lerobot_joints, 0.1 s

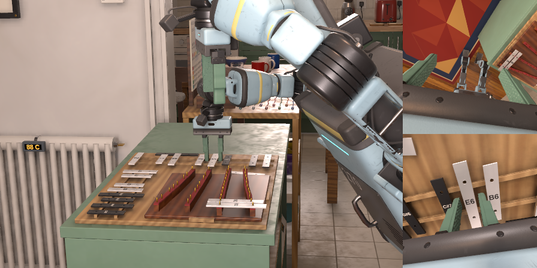R joints 117 99 -81 112 92 -93 -59, 357 -545 32, -1 0 -100, 95 -31 -1, 30. L joints 164 25 -89 76 -55 115 -121, 471 146 366, 0 0 -100, 0 -100 0, 110. Torso joints 325. Base. Camera 679 1368 600, -14 -96 -25, -99 16 -3
{"right_j1.pos": 116.5, "right_j2.pos": 99.3, "right_j3.pos": -80.9, "right_j4.pos": 112.2, "right_j5.pos": 92.3, "right_j6.pos": -93.1, "right_j7.pos": -58.9, "right_grip.pos": 27, "left_j1.pos": 164.2, "left_j2.pos": 25.2, "left_j3.pos": -89.3, "left_j4.pos": 76.2, "left_j5.pos": -55.1, "left_j6.pos": 115.2, "left_j7.pos": -120.7, "left_grip.pos": 100, "t1.pos": 325.3, "forward.pos": 0.0, "left.pos": 0.0, "turn_left.pos": 0.0}

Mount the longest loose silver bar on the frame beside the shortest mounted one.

{"right_j1.pos": 116.5, "right_j2.pos": 99.3, "right_j3.pos": -80.9, "right_j4.pos": 112.2, "right_j5.pos": 92.3, "right_j6.pos": -93.1, "right_j7.pos": -58.9, "right_grip.pos": 0, "left_j1.pos": 164.2, "left_j2.pos": 25.2, "left_j3.pos": -89.3, "left_j4.pos": 76.2, "left_j5.pos": -55.1, "left_j6.pos": 115.2, "left_j7.pos": -120.7, "left_grip.pos": 100, "t1.pos": 325.3, "forward.pos": -0.1, "left.pos": -0.2, "turn_left.pos": 0.0}
